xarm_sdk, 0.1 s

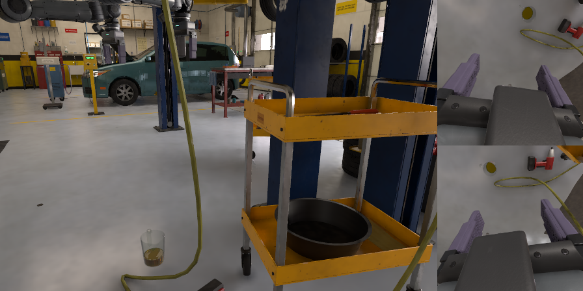R 517 -136 1007, 0 0 -100, 0 -100 0, 94. L 446 209 988, 0 0 -100, 0 -100 0, 94. Base. Camera -378 -973 982, 77 57 -27, 59 -80 0
right.set_servo_cartesian([517.0, -136.4, 1007.1, 179.9, 0.0, 0.0])
right.set_gripper_position(850)
left.set_servo_cartesian([446.0, 209.1, 987.9, 179.9, -0.1, 0.0])
left.set_gripper_position(850)
base.move(0.0, 0.0, 0.0)

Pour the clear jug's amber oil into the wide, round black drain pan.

right.set_servo_cartesian([516.5, -136.6, 1007.0, 180.0, 0.0, 0.0])
left.set_servo_cartesian([445.6, 208.9, 987.6, 180.0, 0.0, 0.0])
base.move(10.1, 4.9, 7.2)
